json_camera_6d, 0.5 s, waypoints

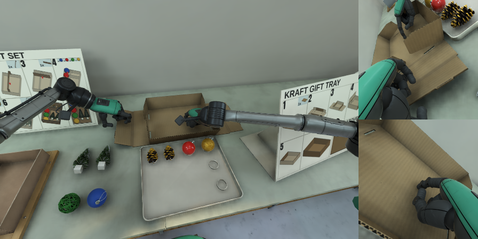R 56 40 630, -6 66 75, -23 -74 64, 0, tips 32 78 94, 29 110 121, 5 41 64, -10 38 59, -22 38 54. L -247 24 606, 9 67 73, -98 21 -7, 28, tips 16 -17 107, 16 -76 108, 6 -43 74, -10 -40 66, -22 -39 59. Base. Head -14 38. Camera 483, 3 -70 -72
{"right": {"position": [0.056, 0.040, 0.630], "rotation": [-0.971, 0.137, -0.194, -0.231, -0.737, 0.635], "gripper": 0.000, "thumb": [0.032, 0.078, 0.094], "index": [0.029, 0.110, 0.121], "middle": [0.005, 0.041, 0.064], "ring": [-0.010, 0.038, 0.059], "little": [-0.022, 0.038, 0.054]}, "left": {"position": [-0.247, 0.024, 0.606], "rotation": [0.196, 0.710, -0.676, -0.976, 0.205, -0.068], "gripper": 0.028, "thumb": [0.016, -0.017, 0.107], "index": [0.016, -0.076, 0.108], "middle": [0.006, -0.043, 0.074], "ring": [-0.010, -0.040, 0.066], "little": [-0.022, -0.039, 0.059]}, "base": [0.000, 0.000, 0.000], "head": [-0.243, 0.664]}

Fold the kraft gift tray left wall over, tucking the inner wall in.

{"right": {"position": [0.057, 0.052, 0.637], "rotation": [-0.971, 0.148, -0.187, -0.237, -0.697, 0.677], "gripper": 0.000, "thumb": [0.033, 0.078, 0.094], "index": [0.028, 0.098, 0.124], "middle": [0.005, 0.041, 0.064], "ring": [-0.010, 0.037, 0.059], "little": [-0.022, 0.038, 0.054]}, "left": {"position": [-0.239, 0.033, 0.621], "rotation": [0.206, 0.704, -0.680, -0.975, 0.205, -0.083], "gripper": 0.028, "thumb": [0.016, -0.017, 0.106], "index": [0.016, -0.076, 0.107], "middle": [0.006, -0.043, 0.075], "ring": [-0.010, -0.040, 0.067], "little": [-0.021, -0.039, 0.060]}, "base": [0.000, 0.000, 0.000], "head": [-0.242, 0.664]}
